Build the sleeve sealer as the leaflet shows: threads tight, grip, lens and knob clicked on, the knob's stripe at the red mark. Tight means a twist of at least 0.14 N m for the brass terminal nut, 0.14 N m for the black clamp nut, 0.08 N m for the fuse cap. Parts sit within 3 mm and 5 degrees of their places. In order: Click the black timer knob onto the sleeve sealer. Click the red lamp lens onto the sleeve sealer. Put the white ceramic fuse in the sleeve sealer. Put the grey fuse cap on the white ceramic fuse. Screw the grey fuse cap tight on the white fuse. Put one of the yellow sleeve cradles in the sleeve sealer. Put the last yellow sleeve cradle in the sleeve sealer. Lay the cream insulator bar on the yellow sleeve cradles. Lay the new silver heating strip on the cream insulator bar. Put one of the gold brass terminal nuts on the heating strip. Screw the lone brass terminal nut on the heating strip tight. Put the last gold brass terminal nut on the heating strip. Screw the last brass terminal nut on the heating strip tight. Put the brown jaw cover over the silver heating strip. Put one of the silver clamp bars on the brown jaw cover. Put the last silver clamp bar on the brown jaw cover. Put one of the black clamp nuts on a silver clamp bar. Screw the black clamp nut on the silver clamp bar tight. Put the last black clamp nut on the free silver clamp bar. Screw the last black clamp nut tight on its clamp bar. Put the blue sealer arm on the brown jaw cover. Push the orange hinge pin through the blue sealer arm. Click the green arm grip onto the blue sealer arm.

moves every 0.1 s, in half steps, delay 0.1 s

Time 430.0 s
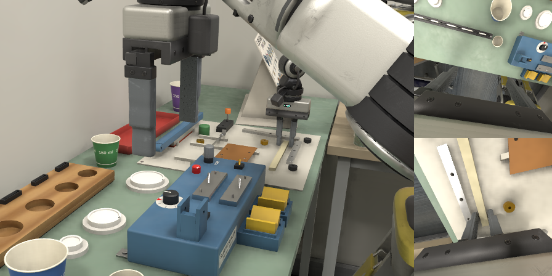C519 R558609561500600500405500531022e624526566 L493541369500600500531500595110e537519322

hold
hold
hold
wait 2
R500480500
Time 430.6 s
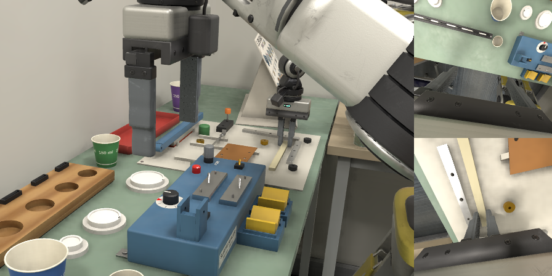C519 R558610561500600500405500531015e624526566 L493541369500600500531500595110e537519322

R498458501
R500434500e521496493
R499420498500500500500e525498491
R497412495e520500494
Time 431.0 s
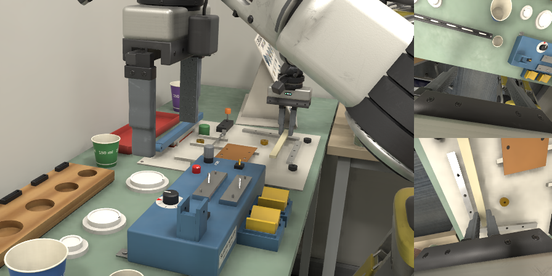C519 R558599561500600500405500531015e627525565 L493541369500600500531500595110e537519322

R493416486
R480442458
R469470433
R462488420
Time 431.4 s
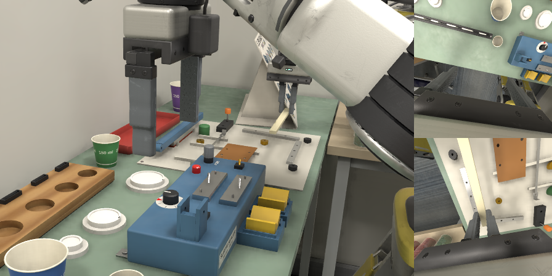C519 R555584555500600500405500531015e628525565 L493541369500600500531500595110e537519322

R461498417
R462500416
R462500416
R461502414e408510510
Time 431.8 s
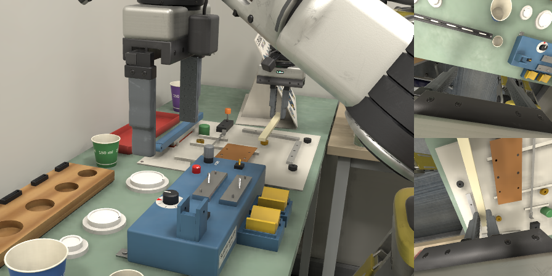C519 R547583537500600500405500531015e614528569 L493541369500600500531500595110e537519322

R460502412
R460498412
R463498413
R462498416
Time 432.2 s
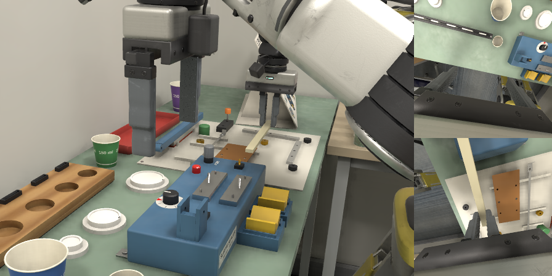C519 R539584519500600500405500531015e593531570 L493541369500600500531500595110e537519322

R462498416
R461498417
R461500417
R461500417
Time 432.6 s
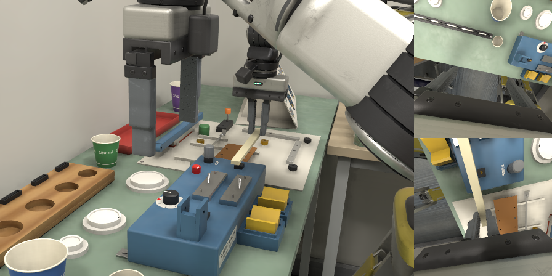C519 R531583501500600500405500531015e570533564 L493541369500600500531500595110e537519322

R461498417e413498442
R462496416
R464500419501500502500
R472514434
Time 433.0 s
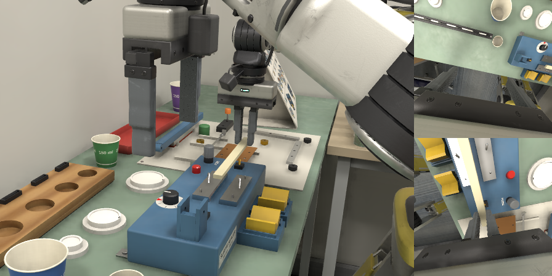C519 R521583481500600501405500531015e547534548 L493541369500600500531500595110e537519322

R479530452
R490536476
R496534493
R500522500
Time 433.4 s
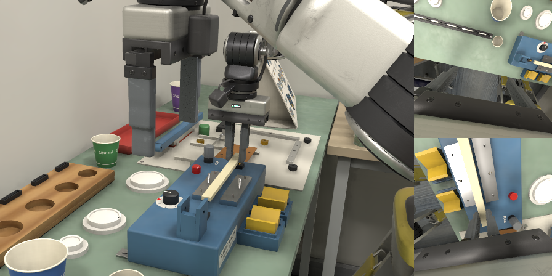C519 R519589475500600501405500531015e543537542 L493541369500600500531500595110e537519322

R499510503
R499502503
hold
hold
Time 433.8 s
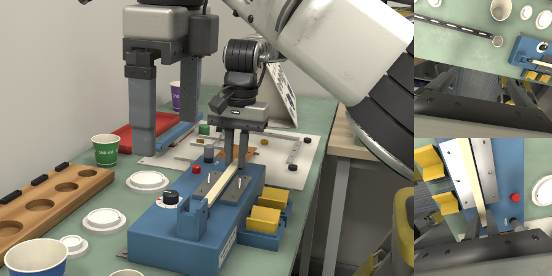C519 R518591475500600501405500531015e543538542 L493541369500600500531500595110e537519322

hold
R500502500
R499504503
R499506503
R500508500
R500508500
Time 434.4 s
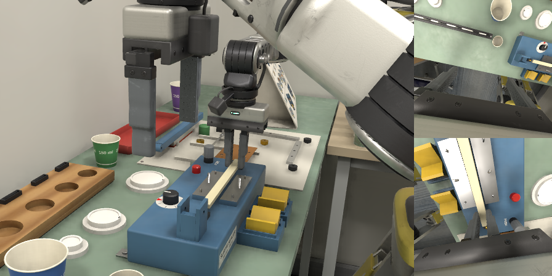C519 R518592475500600501405500531015e544539543 L493541369500600500531500595110e537519322

R500506500
R500504500
R500506500
hold
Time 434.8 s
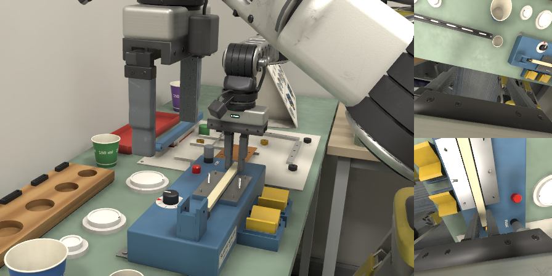C519 R518593475500600501405500531015e544539543 L493541369500600500531500595110e537519322

R498504501
R497504499
R500504500
R500504500
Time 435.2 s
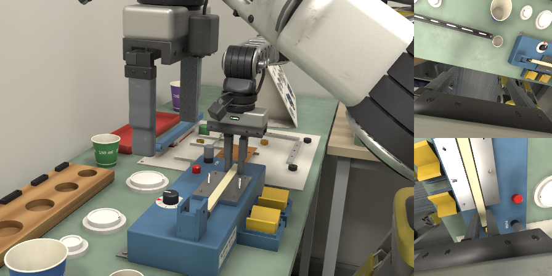C519 R518594475500600501405500531015e544540542 L493541369500600500531500595110e537519322

R500504500
R500504500
R500504500
R500506500
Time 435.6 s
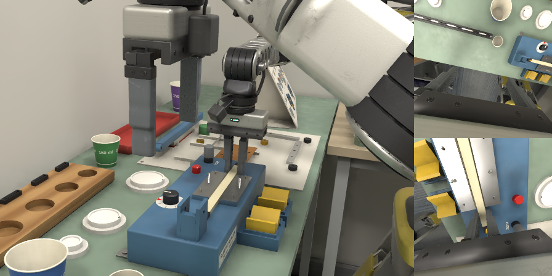C519 R518595475500600500405500531015e544541543 L493541369500600500531500595110e537519322

R500506500
R500500500500500500500
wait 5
R500500500502500499515
R500500500502500499511
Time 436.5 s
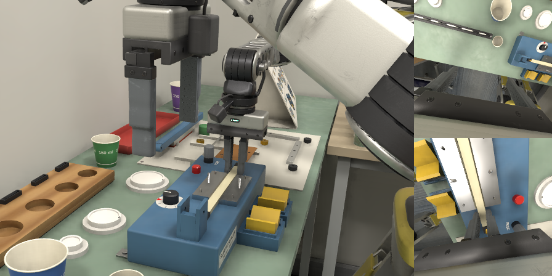C519 R518595475500600500405500531015e544541543 L493541369500600500531500595110e537519322

hold
hold
hold
hold
R498482501
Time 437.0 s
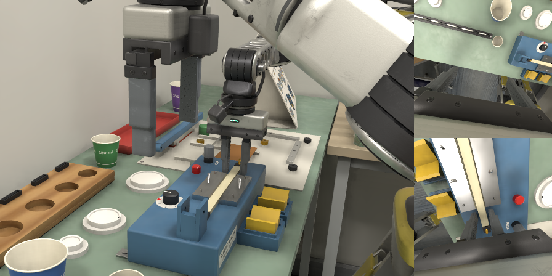C519 R518596475500600501405500531026e544541543 L493541369500600500531500595110e537519322

R499464503
R497444511
R497436524
R492452549
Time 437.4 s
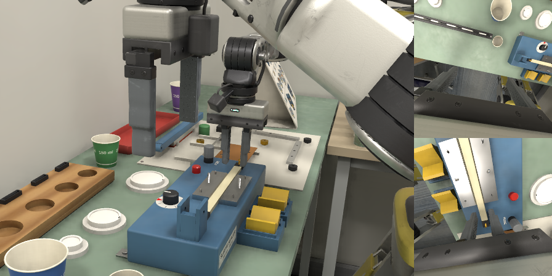C519 R518589476500600501405500531026e544537543 L493541369500600500531500595110e537519322

R488480572
R486496584
R487502586
R488504585
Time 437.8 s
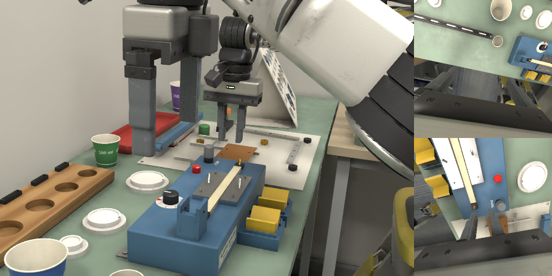C519 R515582492500600500405500531026e555533554 L493541369500600500531500595110e537519322

R488504585
R487502586
R484502585
R484502585
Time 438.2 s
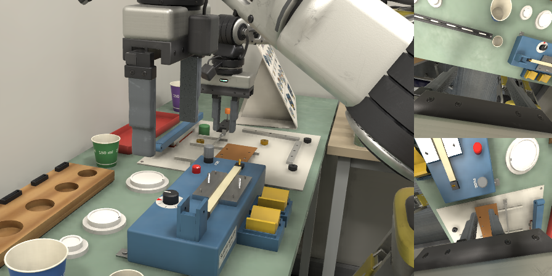C519 R513583510500600500405500531026e565533561 L493541369500600500531500595110e537519322

R484500585
R483500584
R483500584
R486504584
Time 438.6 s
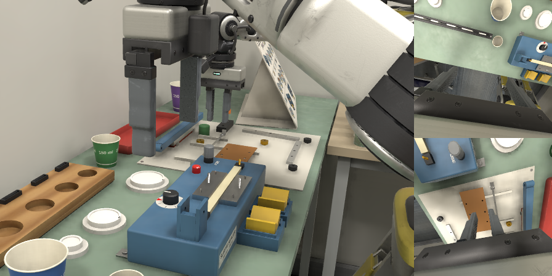C519 R510583526500600500405500531026e571532564 L493541369500600500531500595110e537519322

R489510583
R491532568
R492554549
R496566527
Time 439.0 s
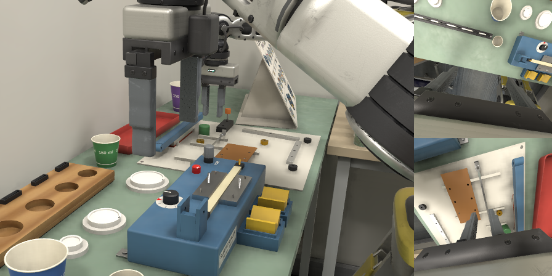C519 R507586543500600500405500531026e576533566 L493541369500600500531500595110e537519322

R500564509
R500552500
R500536500e497504499
R500520500
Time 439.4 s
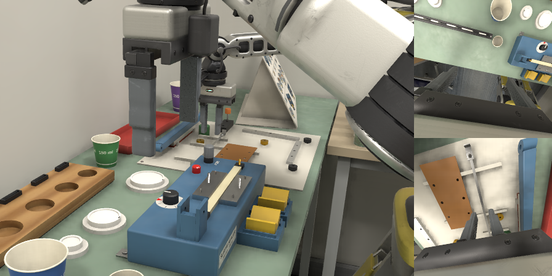C519 R507599547500600500405500531026e576537565 L493541369500600500531500595110e537519322

R500508500
hold
hold
hold
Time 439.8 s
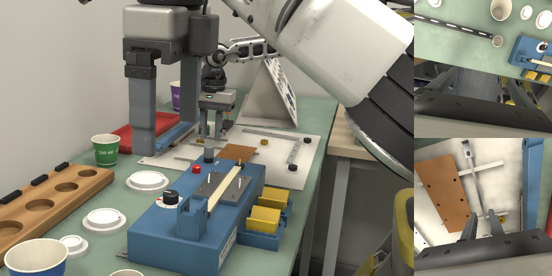C519 R507602547500600501405500531026e576537565 L493541369500600500531500595110e537519322

R500502500500500500490
R500506500
R500510500
R499510498
R499512498
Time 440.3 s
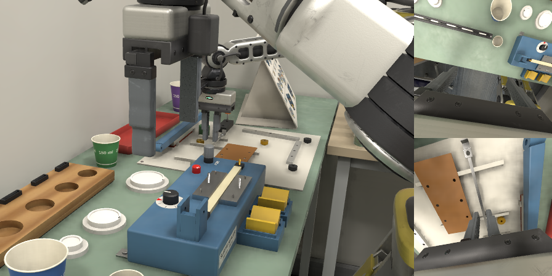C519 R507603547500600501405500531016e576538565 L493541369500600500531500595110e537519322

R500512500
R500512500
R500512500
R500512500
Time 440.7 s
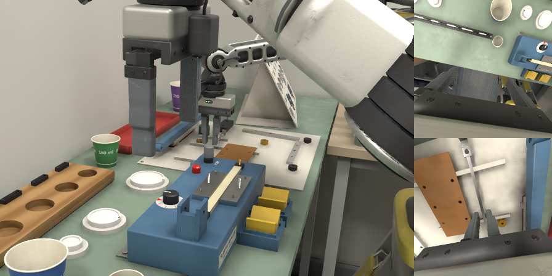C519 R507605546500600501405500531016e575539565 L493541369500600500531500595110e537519322

R500512500
R500512500
R498508501
R497506499
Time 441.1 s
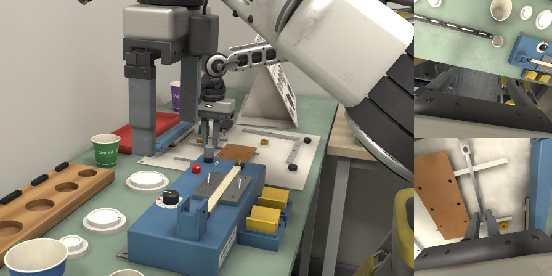C519 R507608546500600501405500531016e575540565 L493541369500600500531500595110e537519322

hold
R500502500
hold
hold
R500500500500500500484
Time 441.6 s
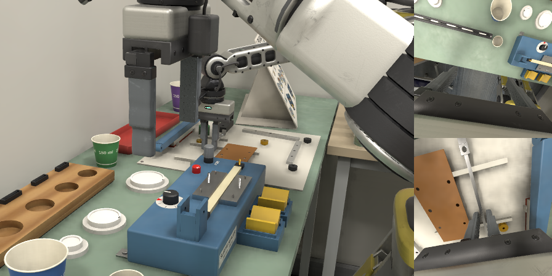C519 R506609546500600501405500531016e575540565 L493541369500600500531500595110e537519322

hold
hold
hold
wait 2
R500482500
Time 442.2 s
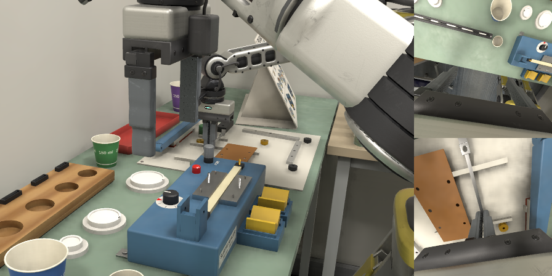C519 R506609546500600501405500531005e575540565 L493541369500600500531500595110e537519322

R500460500
R500436500
R502420499
R502412495
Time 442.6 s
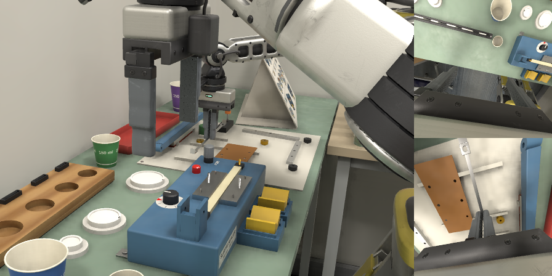C519 R507597546500600501405499531005e576536566 L493541369500600500531500595110e537519322

R501416486499500498500
R503438462
R504464435
R504484417
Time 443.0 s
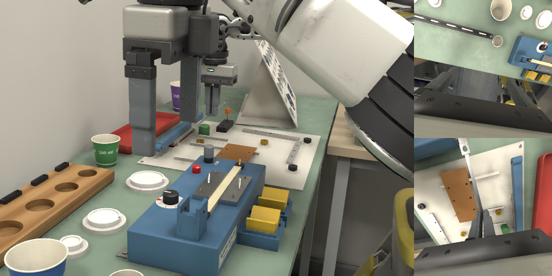C519 R507584541500600500405500531005e575532566 L493541369500600500531500595110e537519322

R505494411
R507500410
R508502412
R508500412
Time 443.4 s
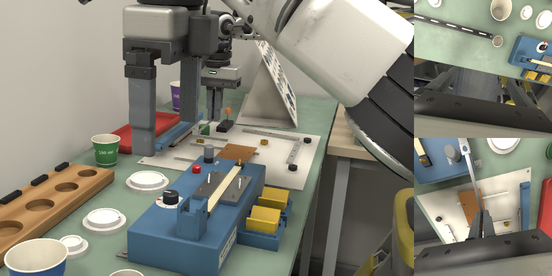C519 R508582522500600501405500531005e568532563 L493541369500600500531500595110e537519322

R508498412e458498477
R506500413e453496471
R506502413498500501500
R505502411
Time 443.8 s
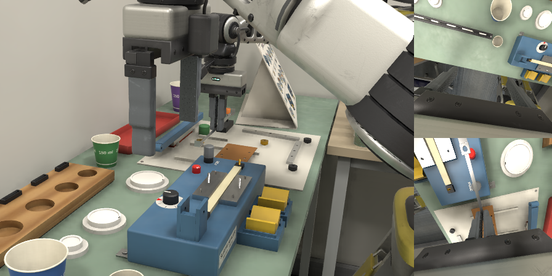C519 R510582503500600501405500531005e559532558 L493541369500600500531500595110e537518322

R503500412
R507500410
R510500411
R511502410
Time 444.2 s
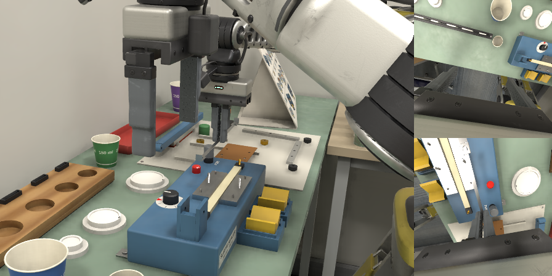C519 R511582484500600500405500531005e548533548 L493541369500600500531500595110e537519322

R509502409
R505500411
R503502415
R503516433
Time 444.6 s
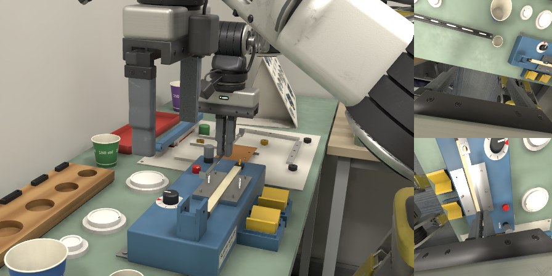C519 R513583463500600500405500531005e535534531 L493541369500600500531500595110e537519322

R504530452
R503534476
R500530491
R497520499
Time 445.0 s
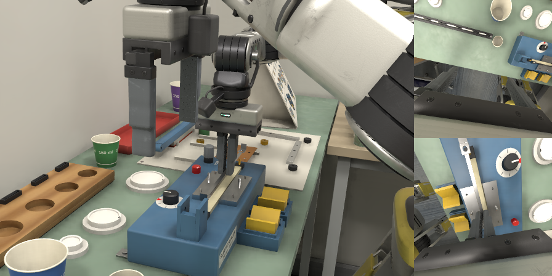C519 R513589457500600500405500531005e533537526 L493541369500600500531500595110e537519322

R498510501
hold
hold
R500500500
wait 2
R497500499
R496500497
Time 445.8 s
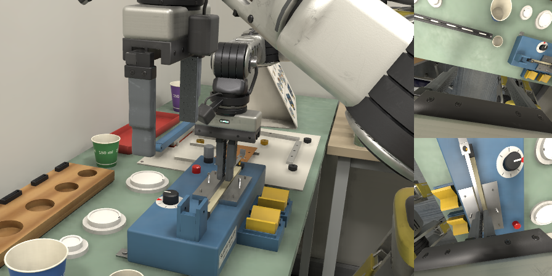C519 R513591457500600500405500531005e533538526 L493541369500600500531500595110e537519322

R496502497
R497504499
hold
R500504500
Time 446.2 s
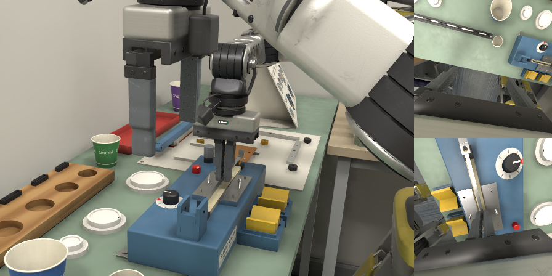C519 R512591456500600500405500531005e533539525 L493541369500600500531500595110e537519322

hold
R502504499
hold
R500504500
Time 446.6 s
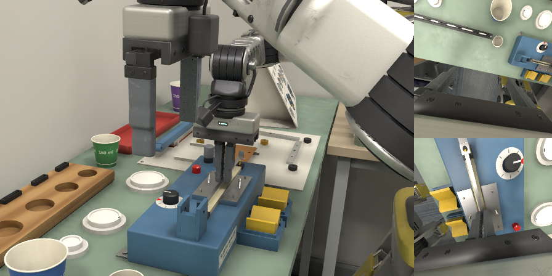C519 R512592456500600500405500531005e533539525 L493541369500600500531500595110e537519322

R500504500
R500504500
R500504500
hold
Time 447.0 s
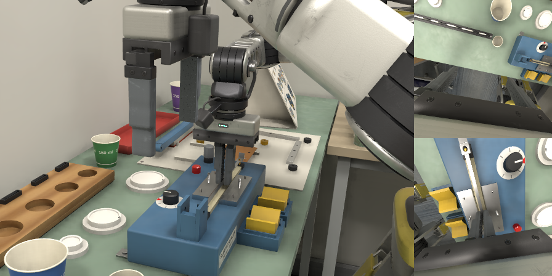C519 R512593456500600500405500531005e533539525 L493541369500600500531500595110e537519322

R498502501
R498502501
R500504500
hold
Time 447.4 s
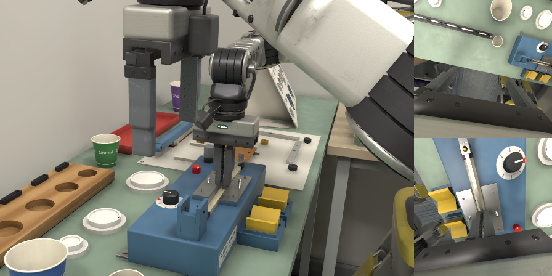C519 R512593456500600500405500531005e533540525 L493541369500600500531500595110e537519322

R502504499
hold
R500504500
R500500500
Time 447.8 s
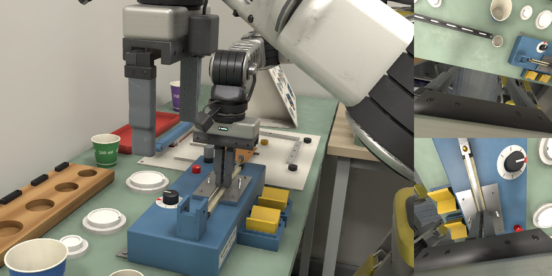C519 R512594456500600500405500531005e533540525 L493541369500600500531500595110e537519322

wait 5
R500500500500500500515
R500500500500500500509
hold
hold
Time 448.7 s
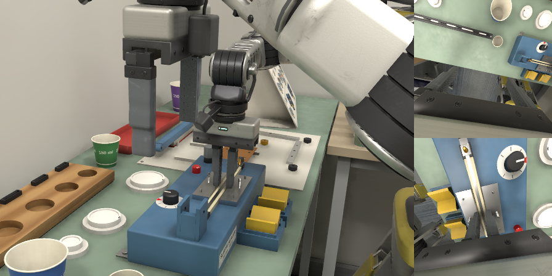C519 R512594456500600500405500531014e533540525 L493541369500600500531500595110e537519322

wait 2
R500482500
R499462503
R498444517
R494440535
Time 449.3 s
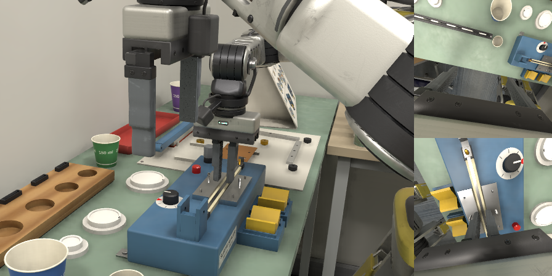C519 R512590456500600500405500531014e533538525 L493541369500600500531500595110e537519322

R491460559
R491488577
R489502587
R489504587
